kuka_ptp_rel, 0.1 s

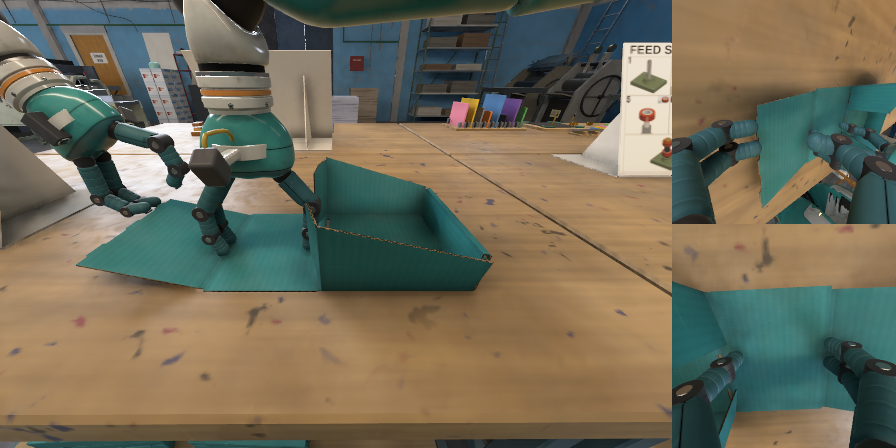R joints 89 15 -74 77 82 -87 -11, 428 89 898, 1 1 -100, 0 100 1, 89, tips 0 -54 145, 12 52 147, -12 52 147. L joints 60 69 -54 87 -66 71 -68, 485 239 929, -1 -57 -82, -2 -82 57, 45, tips 0 31 130, 12 -33 131, -12 -30 131. Torso joints 486. Base. Head 0 32. Camera 196 0 1065, 85 0 -53, 0 -100 0

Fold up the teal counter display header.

R: PTP_REL {A1 0.01, A2 0.01, A3 0.00, A4 0.05, A5 -0.01, A6 -0.01, A7 0.05}
R: GRIP(95.1)
L: PTP_REL {A1 0.69, A2 0.21, A3 0.22, A4 0.69, A5 0.08, A6 0.36, A7 1.09}
L: GRIP(41.9)
L: SET_index({index_x 0.0, index_y 1.0, index_z 0.1})
